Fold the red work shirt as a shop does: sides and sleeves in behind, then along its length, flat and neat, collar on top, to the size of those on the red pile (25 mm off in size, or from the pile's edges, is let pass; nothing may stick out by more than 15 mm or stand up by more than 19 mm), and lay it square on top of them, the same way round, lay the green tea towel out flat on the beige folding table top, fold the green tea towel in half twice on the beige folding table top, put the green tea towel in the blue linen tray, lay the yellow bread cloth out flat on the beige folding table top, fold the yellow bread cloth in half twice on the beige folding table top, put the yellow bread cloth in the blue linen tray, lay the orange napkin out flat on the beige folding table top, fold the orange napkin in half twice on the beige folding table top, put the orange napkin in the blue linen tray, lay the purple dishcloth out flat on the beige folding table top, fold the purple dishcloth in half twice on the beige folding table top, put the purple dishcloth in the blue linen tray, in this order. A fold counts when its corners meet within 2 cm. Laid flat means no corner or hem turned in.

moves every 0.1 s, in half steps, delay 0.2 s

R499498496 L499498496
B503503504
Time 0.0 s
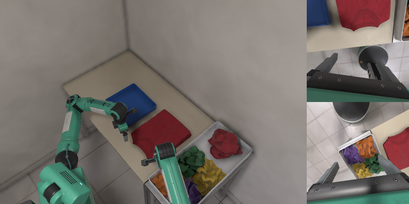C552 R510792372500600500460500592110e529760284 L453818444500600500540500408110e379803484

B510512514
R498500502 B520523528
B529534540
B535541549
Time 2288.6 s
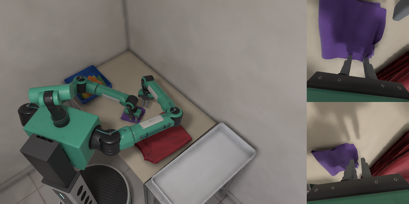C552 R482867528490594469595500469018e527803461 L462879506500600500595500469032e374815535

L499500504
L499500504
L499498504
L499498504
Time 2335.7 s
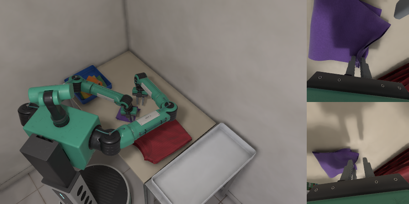C552 R472869534495594468599500484028e519803471 L457882508509600499599491489014e365817539

L496496501501502506500
L496494501501502506500
L498494498501502506500
L498494498501502506500
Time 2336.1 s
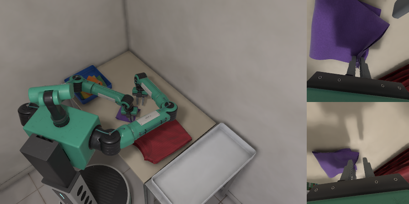C552 R472869534495594468599500484028e519803471 L457882509505600499599495488011e367816538

L498494498501502506496
hold
hold
L496498499502500500497
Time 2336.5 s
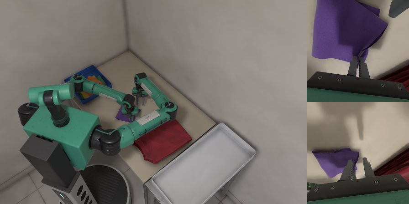C552 R472869534495594468599500484028e519803471 L457881508501600499599499487004e368815538

hold
hold
hold
hold
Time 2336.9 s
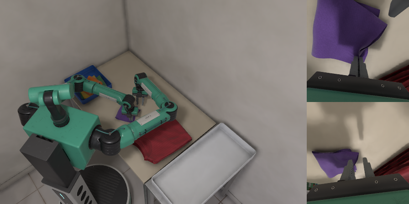C552 R472869534495594468599500484028e519803471 L457881508501600500599499486002e369815538

R498500498
R495502497500500500503
R495506495
R495508493502500500503
R493512491504498499500
R492514489504498499503
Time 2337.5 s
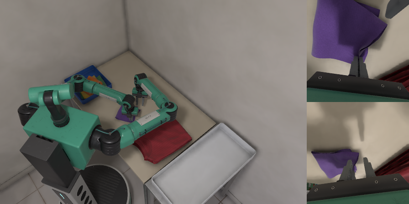C552 R472870534495594468599500484034e519803471 L457881508501600500599499486002e369815538

R492516489502498500500
R495518491502498500500 L498498500
R493518491
R493518493502498500500
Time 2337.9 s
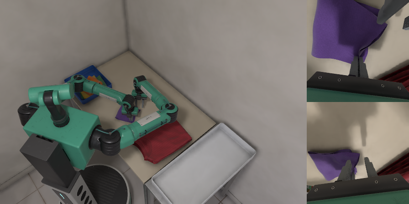C552 R471873532495595470599500485037e520805469 L457881508501600500599499486002e369815538

R493520495
R495520495500500500504
R497516496
R498512498
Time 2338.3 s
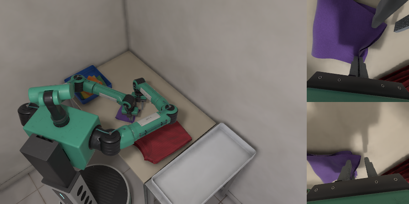C552 R470878531495595470599501486037e520807469 L457881509501600500599499486002e369815538

R498510498502500500497
hold
R497500496500500500500
hold
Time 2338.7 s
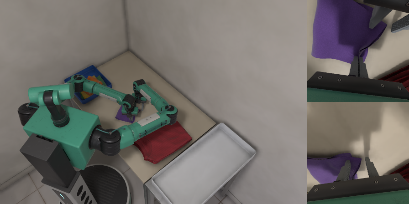C552 R470881531495596471599501486038e520809469 L457881509501600500599499486002e369815538

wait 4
R498500498
hold
R498502498
R498502498
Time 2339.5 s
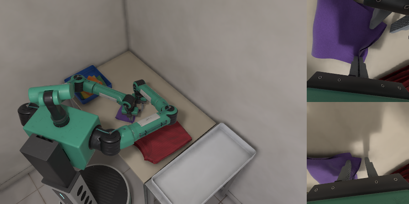C552 R470881530495595471599501486038e520809469 L457881509501600500599499486002e369815538

R497504496
R497504496
hold
hold
R498502498500500498496
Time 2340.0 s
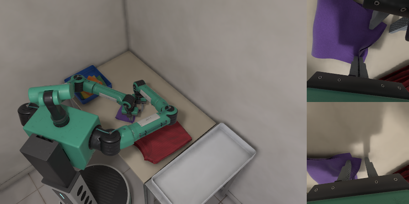C552 R470882530495596471599501486038e520809468 L457881509501600500599499486002e369815538

R496502499499500496500
R494502499499500494494
R494502499499500494500
R494502499499500496496
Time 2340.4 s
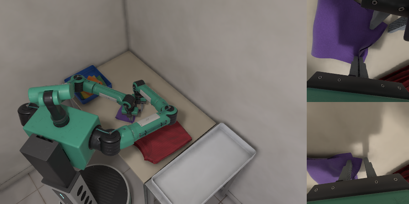C552 R470882530496596471599500486030e520809469 L457881509501600500599499486002e369815538

R494504497
R494502497500498498496
R492502499
R492502499500500498496
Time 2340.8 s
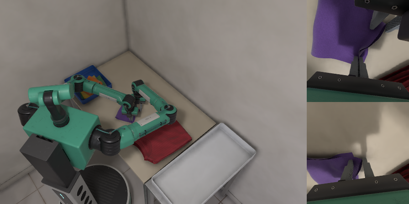C552 R469882530498596471599498486022e519809470 L457881509501600500599499486002e369815538

hold
R494502499499500496496
R492504499
hold
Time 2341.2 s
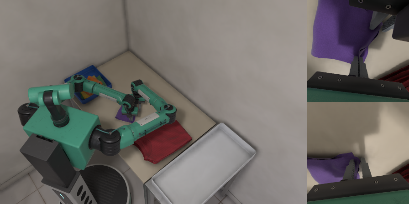C552 R468882530498596471599497486014e519809470 L457881509501600500599499486002e369815538

R495502497
hold
hold
hold
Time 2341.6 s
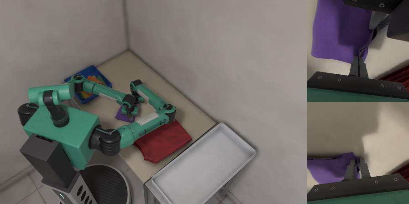C552 R467882531500596471599496486014e518809471 L457881509501600500599499486002e369815538

R498502498
R498500498
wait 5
R500498498
R500496498500500500497
R498496498500500502509
R498496500501500504497
R498496500
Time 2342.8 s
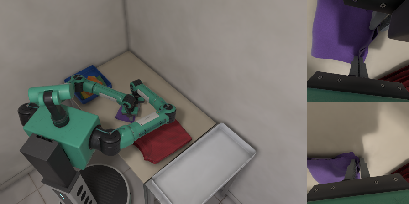C552 R467881531500596470599496486012e518809471 L457881509501600500599499486002e369815538

R498496498500500502500
R498494498500500502500
R498494498501502504497
R498494498 L498498498
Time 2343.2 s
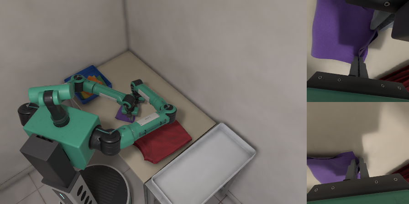C552 R467881531497596471599499486010e518809471 L457881509501600500599499486002e369815538

R498494498500500502495
hold
hold
R498496498
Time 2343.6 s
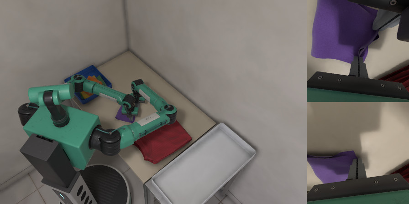C552 R467880531495596471599501486002e519809470 L457881509501600500599499487002e369815538

hold
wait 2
R496496499 L496496499
R492492501 L494494501
R486488502 L490488501
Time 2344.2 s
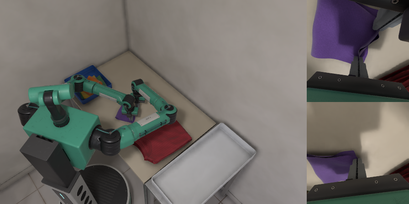C552 R467880530495596471599501486002e519809470 L457881508501600500599499486002e369815538

R482484504 L484484502
R478478505 L480480503
R476474505 L480478505
R475474505 L480478505
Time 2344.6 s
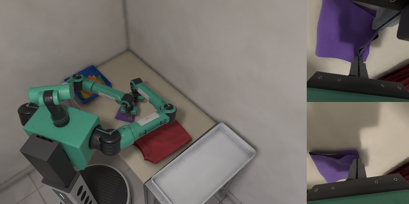C552 R464877531495596471599501486002e518808472 L454878509501600500599499487002e366814539

R475474505 L478478505
R475476507 L478478503
R475476507 L478476503
R476476505 L478476503498500502500
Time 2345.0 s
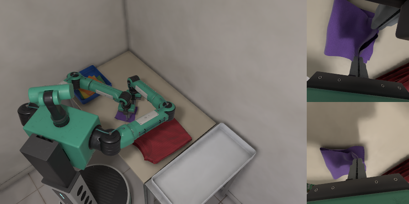C552 R460872533495596471599500486002e517806474 L451874510501600500599499486002e364812541

R475474505500502498500 L476476501
R475474505 L478476501
R473476506 L476476503
R475478505 L476478503
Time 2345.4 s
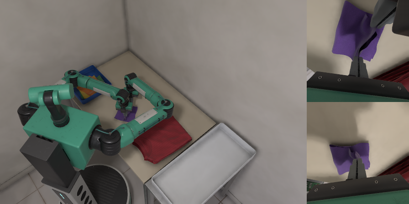C552 R455868534496596471599500485002e514805477 L447869511500600500599500486002e360809543

R475478505500502500500 L476478503
R475476507 L476478505
R473476508 L476476505
R473478506 L476478503
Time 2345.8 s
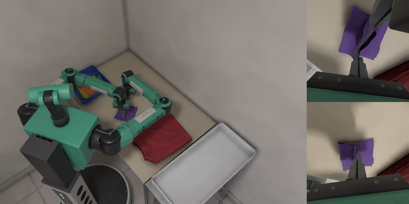C552 R450863536496595471599500484002e512803480 L442865512500600500599500486002e356807545

R473478506 L476480503
R475478505 L476480503
R475478505 L474478504
R473480506 L474480504
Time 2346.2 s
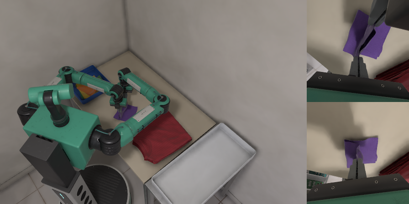C552 R444858538496595471599500484002e508801484 L437860513500600500599500486002e351804547

R471482506502500500500 L474482504
R471486506 L475486505
R471488506 L474488504
R469492506 L472492504
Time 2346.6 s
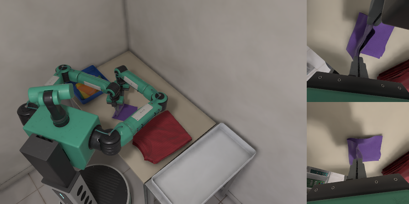C552 R439855539496596471599500484002e504800487 L432857515500600500599500486002e346802549

R467496507 L470494504
R469502506 L470498504
R469504506 L470502504
R468506504 L472506504
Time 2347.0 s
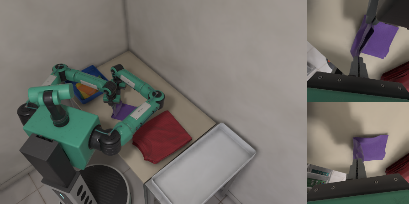C552 R433854541496596471599500484002e501799490 L427856516500600500599500486002e342802550

R468508504 L472508504
R474510504 L474508502
R478510503 L478506503
R484508502 L486504500
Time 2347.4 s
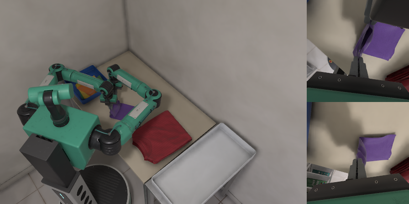C552 R427856542496596471599500484002e496800493 L421857517500600500599500486002e336802551

R492504501 L492504499
L496502499
hold
hold
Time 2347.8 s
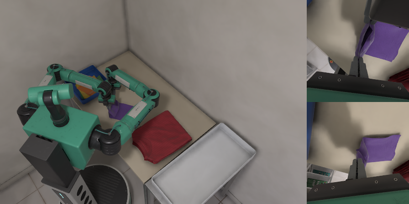C552 R424858543496596471599500484002e494802494 L419859518500600499599500486002e332803551

hold
hold
L499498496
L501498496
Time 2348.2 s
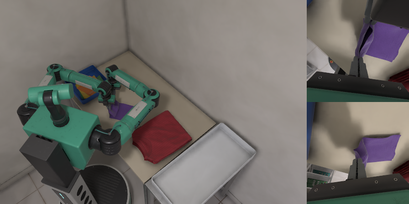C552 R424858543496596471599500484002e494802494 L419859518500600500599500486002e332803551

hold
hold
R500500498
hold
R502498498
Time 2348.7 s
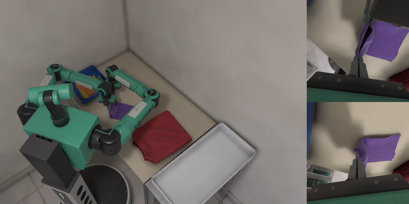C552 R424858543496596471599500484002e494802494 L419859517500600500599500486002e332803551

R504496497 L502496498
R508492497 L507494495
R512490496 L513490494
R517488494 L517490494
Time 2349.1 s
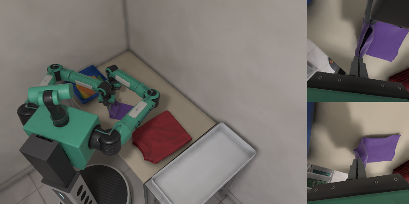C552 R424858543496596471599500484002e494802494 L419858517500600500599500486002e333803551

R521488493 L519488493
R523488493 L523490491
R523490493 L523492493
R523492493 L523494493
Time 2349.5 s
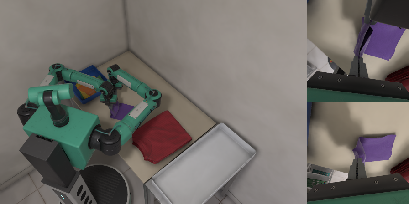C552 R428856542496596471599500484002e497800492 L423857517500600499599500486002e336802551

R521496493 L525496493
R521500493 L525500491
R523504493 L523504491
R523506493 L523506493
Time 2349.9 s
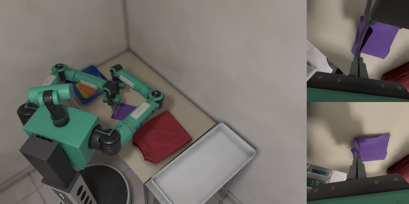C552 R433855541496596471599500484002e501800490 L428856515500600499599500486002e342801550

R521510493 L521508493
R519512493 L521512493
R517514494 L519516493
R517516494 L519516493
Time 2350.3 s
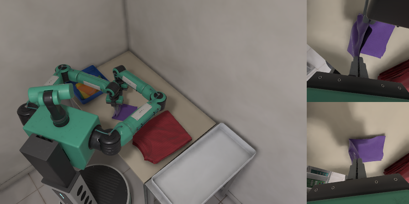C552 R438857539496596471599500484002e505801487 L434857514500600500599500487002e348803548

R518518496 L518516496
R515518494 L517516494
R515516494 L517516494
R515516494 L517514494
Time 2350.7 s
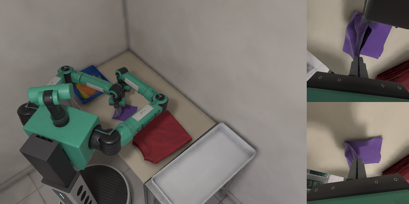C552 R442861538496596471599500484002e507802484 L438861513500600499599500486002e352805547

R518516496 L519516493
R518516496 L519518493
R518516496 L517518494e515520492
R515516494 L517516494
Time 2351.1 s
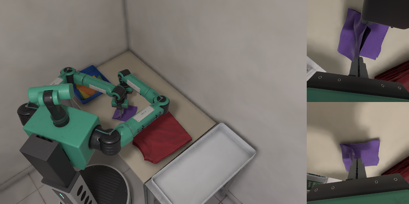C552 R446864537496596471599500484002e509804482 L442865512500600499599500486002e356807545

R517516494 L517516494
R516514496 L515516494
R514514496 L513514494
R510510497 L510510497
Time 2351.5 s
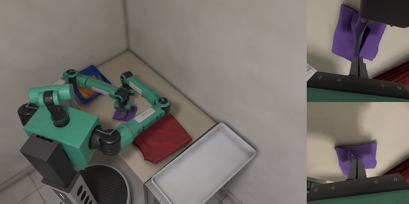C552 R450868536496596471599500484002e511806480 L446869511500600499599500486002e360810543

R506504497 L506506497
R502502498
hold
L498498498
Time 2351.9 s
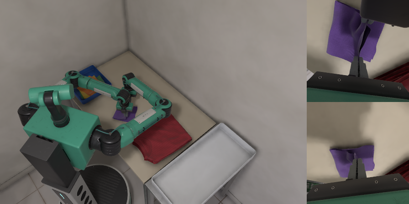C552 R452870536495596471599500484002e512806479 L448871511500600499599500486002e361811542

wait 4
L496498499
hold
hold
hold
L500498498
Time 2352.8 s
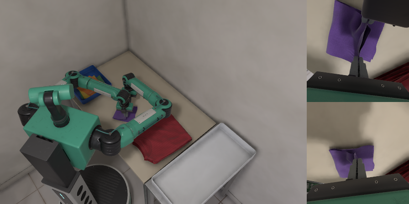C552 R452870536496596471599500484002e512807479 L448871511500600500599500486002e361811543

L500500498
R502502498 L504502497
R506504497 L506502497
R508506497 L508502497
R508506497 L508504497
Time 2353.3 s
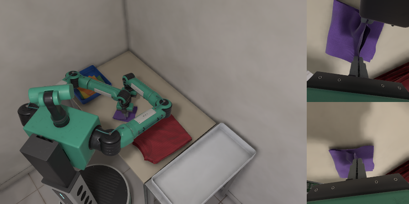C552 R453871536496596471599500484002e512807479 L449872511500600499599500486002e362811542

R508508497 L507506495
R506508497 L507506495
R506508497 L510506497
R506506497 L510506497
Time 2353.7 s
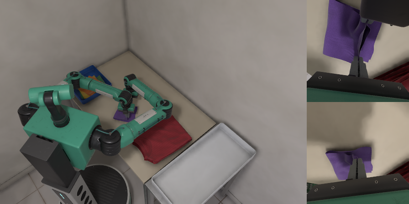C552 R455873535496596471599500484002e513807478 L451873510500600500599500486002e364811541

R508506497 L507508495
R508506497 L505508495
R506506497 L506506497
R504504499 L506504497
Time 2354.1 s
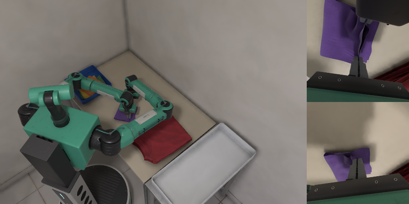C552 R457875535496596471599500484002e513808477 L453875510500600500599500486002e366812540

R502502500 L504504497
hold
R500498498
hold
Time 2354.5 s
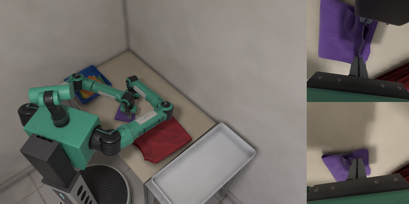C552 R458876535496596471599500484002e514809476 L455876509500600500599500486002e367813539

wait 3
R498498500 L500500498
R500500500 L502500498
R502500500 L502502498
R504500499 L504502497
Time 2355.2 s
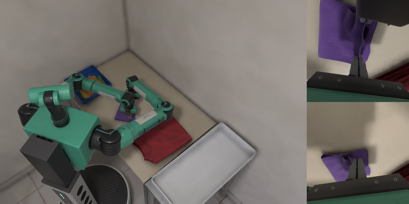C552 R458876535496596471599500484002e514809476 L455877509500600500599500486002e367813539

R504500499 L504504497
R504502499 L504504497
R504502499 L504504499
R504502499 L504502499
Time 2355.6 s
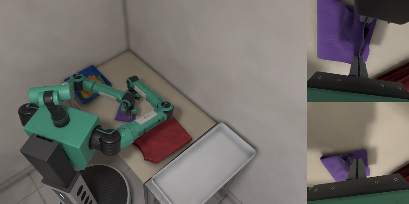C552 R459876535496596471599500484002e514809476 L456877509500600500599500486002e368813538

R504502499 L504502497
R504502497 L504504497
R502502498 L504504497
R502502500 L502504498
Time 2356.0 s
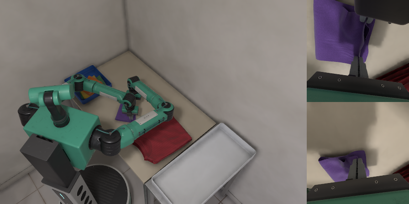C552 R460877535496596471599500484002e515809475 L457878509500600500599500486002e369814538

L502502498
R500500500 L500502498
hold
L498500498
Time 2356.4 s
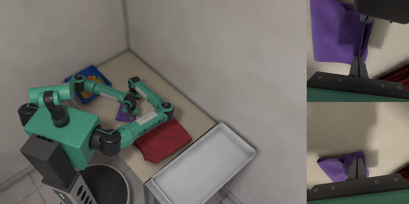C552 R461878535496596471599500484002e515809475 L458880509500600500599500486002e370815537

hold
hold
R498498498500500500514 L500498498500500500514
R500498498500500500508 L500498498500500498507
R502498500 L502498500
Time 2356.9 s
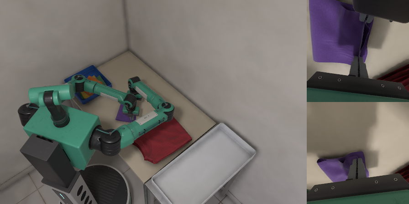C552 R461878535496596471599500484002e515809475 L459880509500600500599500486002e370815537

R504498499500500500506 L502498500500500500508
R504498499 L504498499
R506498499 L504498499502500500508
L504498499
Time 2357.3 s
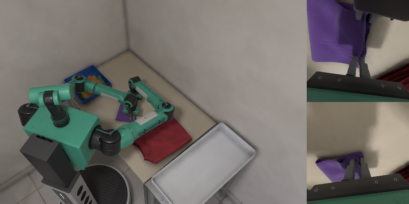C552 R463878535495596471599500484016e515809474 L460880509500600499599500486016e371815537

hold
R500498498
R500498498500500500505
hold
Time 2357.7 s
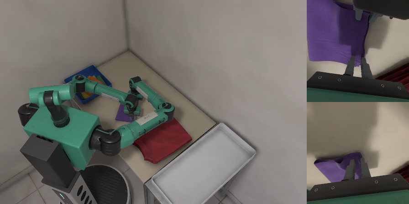C552 R463878535495596471599500484016e516809474 L461880509500600500599500486018e372815536

hold
R498498498500500500497
hold
hold
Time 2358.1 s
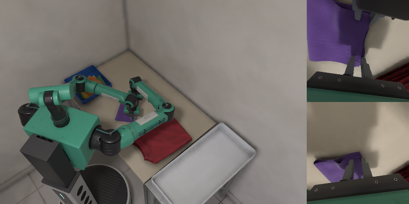C552 R463878535495596471599500484018e516809474 L461880509500600500599500486018e372815536

L500498498
R500496498 L502498498
R504496497 L506498497
R508496499 L510500497
R510496499 L514500496
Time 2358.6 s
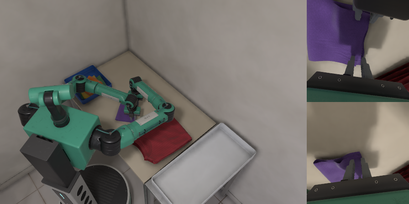C552 R464878535495596471599500484018e516809474 L461880509500600500599500486018e372815536

R512496496 L514498496
R510494497 L514496496
R510492497 L514494496
R508488497 L512490496
